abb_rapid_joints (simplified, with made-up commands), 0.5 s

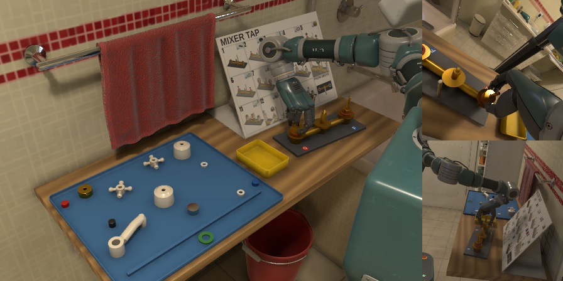R joints 86 67 -99 71 -72 111 25, 421 -454 67, 0 0 -100, -94 34 0, 27, tips 14 25 124, 24 67 125, 6 66 125, -10 43 56, -22 42 51. Torso joints 636. Base. Camera 49 486 698, 48 -67 -57, -81 -58 1
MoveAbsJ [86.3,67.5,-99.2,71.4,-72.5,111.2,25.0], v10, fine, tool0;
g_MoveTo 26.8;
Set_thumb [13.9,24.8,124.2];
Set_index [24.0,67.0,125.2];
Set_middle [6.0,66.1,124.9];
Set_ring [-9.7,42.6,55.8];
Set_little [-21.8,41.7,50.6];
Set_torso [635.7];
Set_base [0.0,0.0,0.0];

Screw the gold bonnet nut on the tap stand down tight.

MoveAbsJ [85.1,68.6,-97.8,69.1,-67.3,109.1,34.0], v20, fine, tool0;
g_MoveTo 12.0;
Set_thumb [20.8,44.4,119.1];
Set_index [22.4,57.3,122.4];
Set_middle [5.8,60.5,123.1];
Set_ring [-10.7,42.3,56.0];
Set_little [-21.5,41.7,50.5];
Set_base [0.0,-0.1,0.0];
